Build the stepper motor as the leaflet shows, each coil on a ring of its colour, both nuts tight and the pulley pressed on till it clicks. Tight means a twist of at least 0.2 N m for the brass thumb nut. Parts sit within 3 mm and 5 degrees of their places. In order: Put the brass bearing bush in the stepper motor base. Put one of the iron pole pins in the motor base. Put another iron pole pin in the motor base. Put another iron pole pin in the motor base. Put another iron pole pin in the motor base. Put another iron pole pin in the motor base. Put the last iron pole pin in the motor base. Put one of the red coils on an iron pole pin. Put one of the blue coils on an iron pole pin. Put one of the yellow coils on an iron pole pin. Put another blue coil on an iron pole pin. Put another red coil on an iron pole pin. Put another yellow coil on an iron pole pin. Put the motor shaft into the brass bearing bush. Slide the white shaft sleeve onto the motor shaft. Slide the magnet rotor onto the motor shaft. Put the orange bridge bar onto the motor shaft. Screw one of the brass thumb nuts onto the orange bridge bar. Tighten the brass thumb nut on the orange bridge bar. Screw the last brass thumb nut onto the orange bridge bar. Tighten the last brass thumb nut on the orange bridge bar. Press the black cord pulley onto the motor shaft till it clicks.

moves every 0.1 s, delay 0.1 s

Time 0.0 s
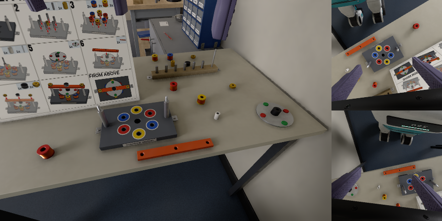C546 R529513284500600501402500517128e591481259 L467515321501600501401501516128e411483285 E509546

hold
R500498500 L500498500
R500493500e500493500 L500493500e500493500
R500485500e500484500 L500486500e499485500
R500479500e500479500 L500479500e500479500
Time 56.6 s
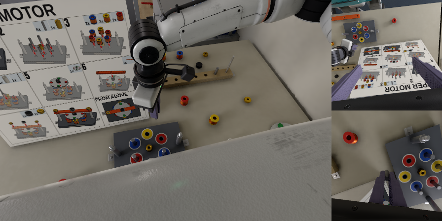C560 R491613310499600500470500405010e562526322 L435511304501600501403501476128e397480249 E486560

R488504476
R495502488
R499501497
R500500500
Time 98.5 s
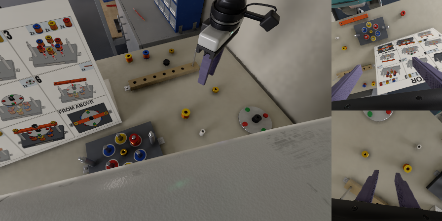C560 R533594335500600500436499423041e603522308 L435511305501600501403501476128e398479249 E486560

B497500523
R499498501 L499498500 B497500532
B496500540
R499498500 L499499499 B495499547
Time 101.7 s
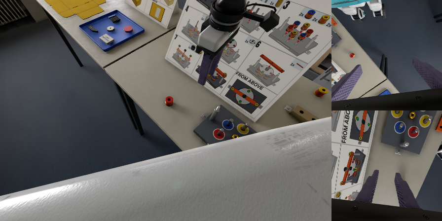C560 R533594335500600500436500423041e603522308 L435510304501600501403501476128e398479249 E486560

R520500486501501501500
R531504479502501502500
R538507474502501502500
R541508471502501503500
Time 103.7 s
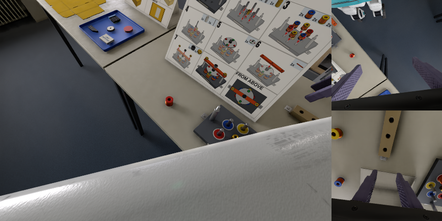C560 R621600326480597517431498428048e637540240 L435510304501600501403501476128e398479249 E486560

R531500545503501501500
R526501548503502502500
R521501551504502502500
R511503553504501501500
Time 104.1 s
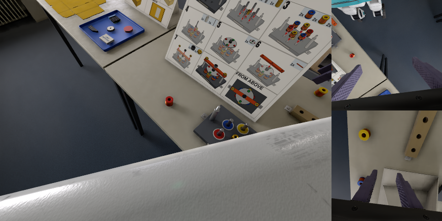C560 R635600345477595520430498429048e637536257 L435510304501600501403501476128e398479249 E486560

R500506553503501501500
R486510551503502501500
R475514547503502502500
R472521542503501502500e479502536
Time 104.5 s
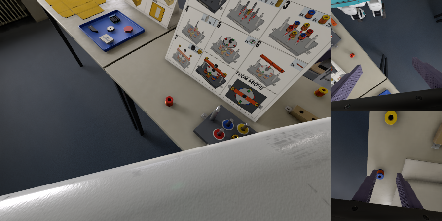C560 R636603366474593525428498430048e629532279 L435510304501600501403501476128e398479249 E486560

R475526536504501502500
R484525523
R492522510502501501500
R497513503
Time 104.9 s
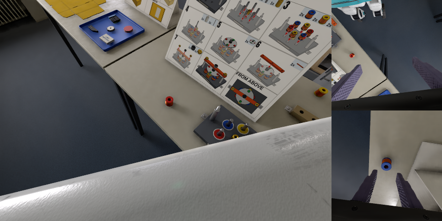C560 R626613381471591529427499431048e621535292 L435510304501600501403501476128e398479249 E486560

R499504501
hold
hold
R500512501
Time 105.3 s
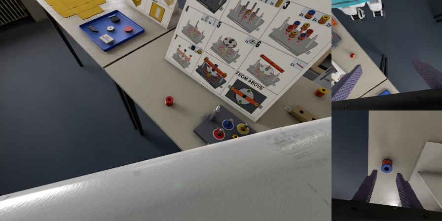C560 R626616382471591530427499431048e620536293 L435510304501600501403501476128e398479249 E486560

R499523502
R499522502
R500514502
hold
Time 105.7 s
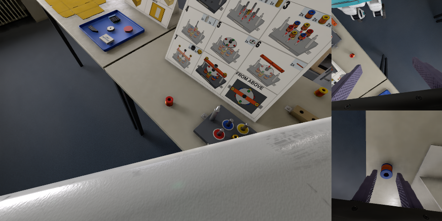C560 R625623382471591530427499432048e618540295 L435510304501600501403501476128e398479249 E486560

R500501500
hold
R500501500500500500460
R500500500500500500460
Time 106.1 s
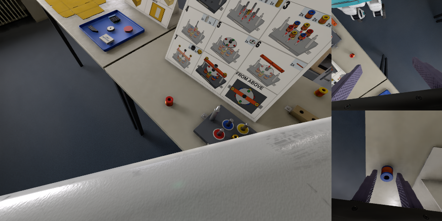C560 R626625382471591530427499432048e617541296 L435510304501600501403501476128e398479249 E486560

R500500500500500500460
hold
R500500500500500500466
hold
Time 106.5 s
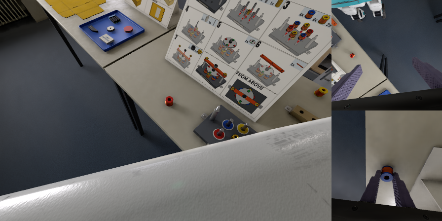C560 R626625382471591530427499432030e617541296 L435510304501600501403501476128e398479249 E486560

R500499499
R502492494500498500500
R506483487500495500500
R512476475500491500500
R517474465500487500500
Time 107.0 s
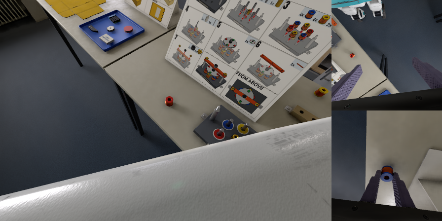C560 R627621380470591529430499429030e620539293 L435510304501600501403501476128e398479249 E486560

R519475459499486501500
R518476456499485501500
R514477454500485500500
R508477452500485500500
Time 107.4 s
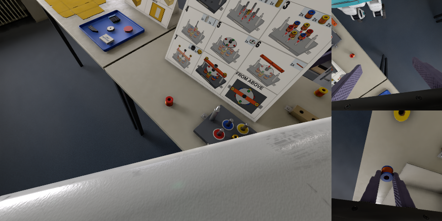C560 R635610363465591522445499416030e629535280 L435510304501600501403501476128e398479249 E486560

R500480451499485501500
R492484451499485501500
R482488454499485501500e509506460 Le500500501
R474490456499485501500e506509463
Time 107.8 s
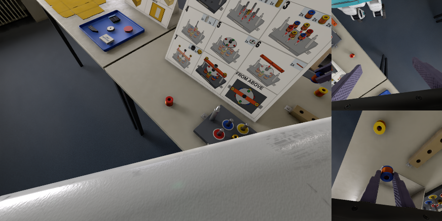C560 R635602341461591514465500406030e636534261 L435510304501600501403501476128e398479249 E486560

R467493459499484501500e503508467
R463495461499485501500
R460496464500487501500
R459497466499490501500
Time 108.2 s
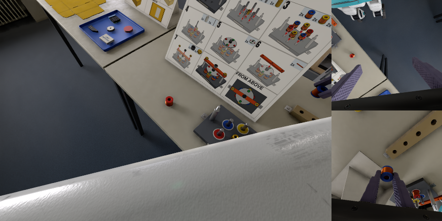C560 R622599323459591505487500401030e638537245 L435510304501600501403501476128e398479249 E486560

R456499469499495501500
R454500472e497505477
R452500475e497505481
R450501478e498501487
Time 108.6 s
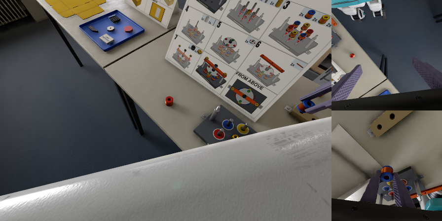C560 R603598310459591501496500400030e637539234 L435510304501600501403501476128e398479249 E486560

R449502485e499500499
R448502492e502498510
R448503501e503496525
R449506508e503495538
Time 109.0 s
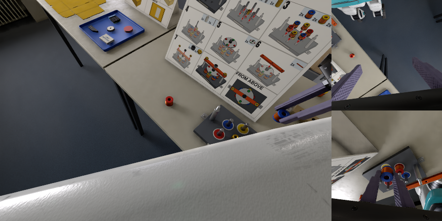C560 R581598303459591501496500400030e637539232 L435510304501600501403501476128e398479249 E486560

R450511513
R454517514
R468519510
R483517505
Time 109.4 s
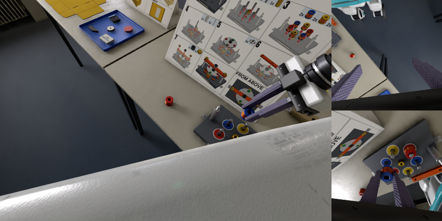C560 R560604307459591501497499400030e637536251 L435510304501600501403501476128e398479249 E486560

R493510502
R498504500500500500500
hold
hold
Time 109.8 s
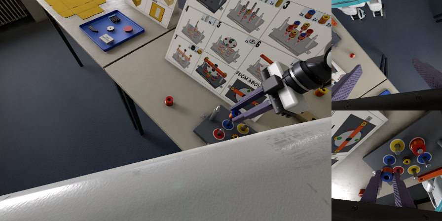C560 R556608309459591501496499400030e637535257 L435510304501600501403501476128e398479249 E486560

hold
R499501499
R498503498
R498504498
R499505498
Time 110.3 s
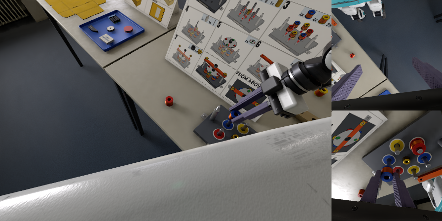C560 R555609308459591501497499400030e637535257 L435510304501600501403501476128e398479249 E486560

R500505499
R501505499
R501505500
R500504500
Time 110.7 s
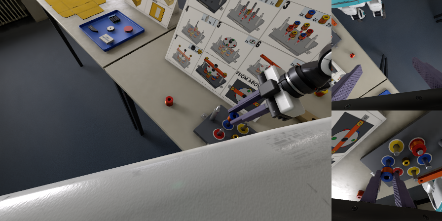C560 R555611308459591501497499400030e637535257 L435510304501600501403501476128e398479249 E486560

R500504499
R500505499
hold
hold
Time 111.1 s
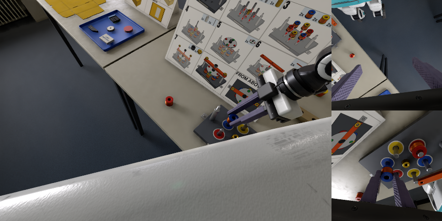C560 R555613307459591501497499400030e637535258 L435510304501600501403501476128e398479249 E486560

hold
R500509500
R500518500
R500517500
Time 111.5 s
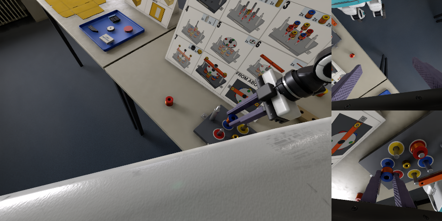C560 R555615308459591501497499400030e636535258 L435510304501600501403501476128e398479249 E486560

R500511500500500500514
R500506500500500500511
hold
hold
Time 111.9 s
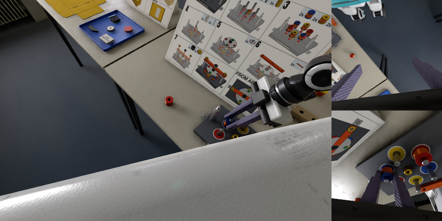C560 R555620308458591501497499400030e636535260 L435510304501600501403501476128e398479249 E486560

hold
hold
R500497499
R500487500
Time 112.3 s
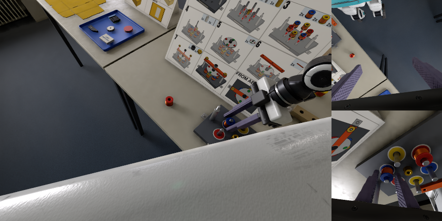C560 R555621308459591501497499400041e636535260 L435510304501600501403501476128e398479249 E486560

R503478500
R518477497500504498500
R535482494500507497507e504505457
R547489491499510496500
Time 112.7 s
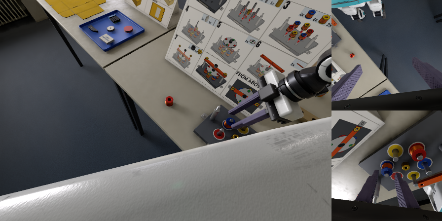C560 R559613307460592502494499400041e637535254 L435510304501600501403501476128e398479249 E486560

R553495491499511495500
R556500491499512494500
R556502493498512494500e494502463
R556502496498511494500e494503472
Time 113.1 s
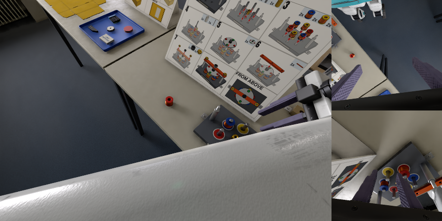C560 R581610303467594507478500403048e637536232 L435510304501600501403501476128e398479249 E486560

R557502499498512494500e495500480
R555502504498512494500e498497490
R552502510497512495500e500498502
R551502516497512495500e503499512
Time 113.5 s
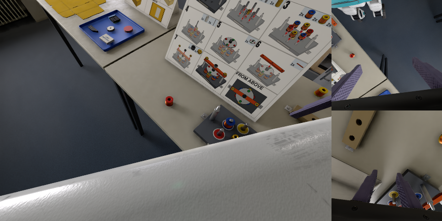C560 R605610303476597510461500408048e635536223 L435510304501600501403501476128e398479249 E486560

R551503520497511494500e505496520
R549502525497511494500e505498527
R547500532497512495500e505499534
R543500538497512495500
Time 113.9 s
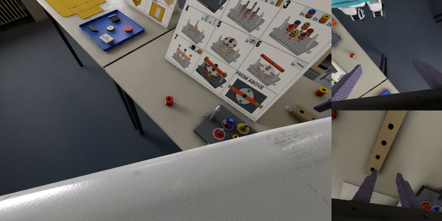C560 R628611311484598508445498417048e637536231 L435510304501600501403501476128e398479249 E486560

R539500540497512494500
R537500542497512494500
R535502542497512495500
R533507541497512495500
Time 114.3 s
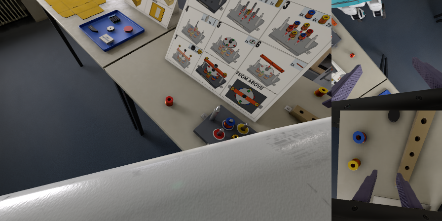C560 R646611327492600505430498428048e638534251 L435510304501600501403501476128e398479249 E486560

R531511538497511495500
R523515528498508496500
R513516516499505497500
R506511507
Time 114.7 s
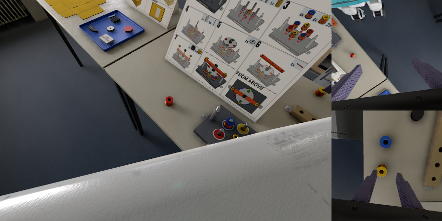C560 R658616342497600501420498440048e632534274 L435510304501600501403501476128e398479249 E486560

R502504503500501498500
hold
hold
R500511500
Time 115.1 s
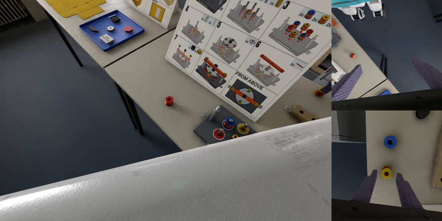C560 R660618344499600500418499442048e630535277 L435510304501600501403501476128e398479249 E486560

R500521500
R500520500
R500513500
R500506500
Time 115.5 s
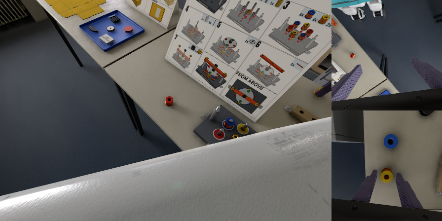C560 R660625344499600500419500442048e629537279 L435510304501600501403501476128e397479249 E486560

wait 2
R500500500500500500460
R500500500500500500460
R500500500500500500460
hold
